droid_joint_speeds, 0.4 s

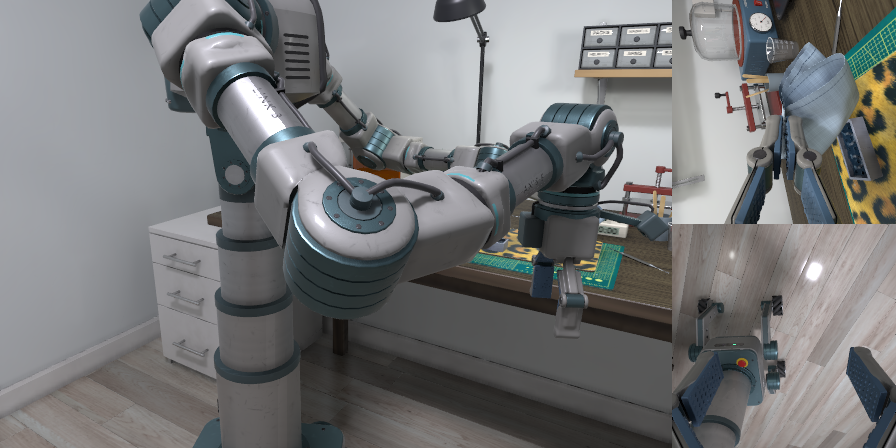R joints 43 43 -47 108 59 -104 47, 451 -239 868, 0 0 -100, 0 -100 0, 96. L joints 34 37 -49 97 -17 -66 -13, 642 295 892, 87 32 -37, -34 -13 -93, 2. Torso joints 383. Base. Camera 260 -819 1151, -12 95 -29, 99 13 0

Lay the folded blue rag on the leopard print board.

[0.00, 0.01, 0.00, 0.01, 0.00, 0.00, 0.00, 0.00, -0.09, -0.02, -0.04, -0.14, -0.15, 0.15, 0.15, 1.00, 0.000, 0.000, 0.000, 0.000]
